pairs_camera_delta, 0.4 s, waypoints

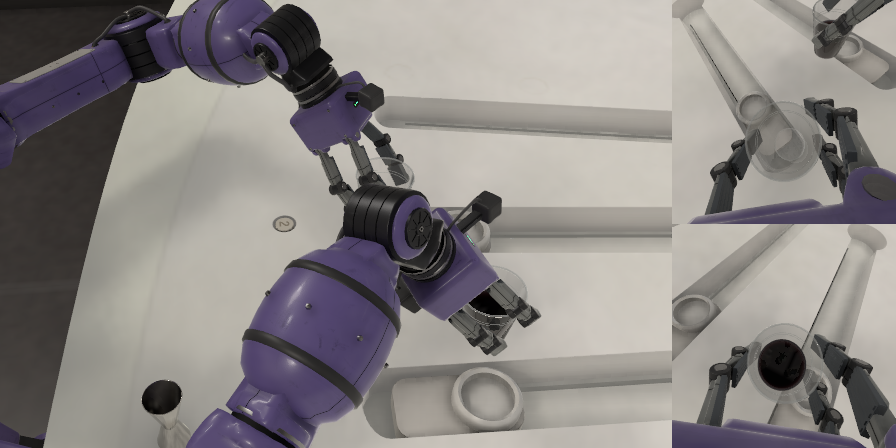R 191 97 875, 57 40 72, 37 66 -66, 73. L 72 -46 997, 55 75 38, -42 63 -65, 73. Camera 769, 1 -71 -71

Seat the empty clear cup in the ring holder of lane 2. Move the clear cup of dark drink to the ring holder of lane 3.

R: position x=-1 y=+45 z=-31 rotation rx=-0.5 ry=+0.3 rz=+0.3 grip=-4 | L: position x=+90 y=-6 z=+19 rotation rx=+0.2 ry=-10.6 rz=-11.0 grip=-4
